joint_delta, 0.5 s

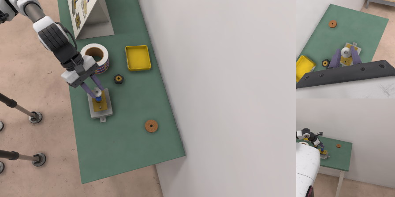R joints -66 83 71 134 92 70 -15, 662 -105 149, 38 -52 -77, -81 -59 0, 31. Torso joints 553. Camera 683 -390 805, 22 31 -92, 96 -25 15

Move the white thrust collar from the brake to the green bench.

R506513477493478509498488
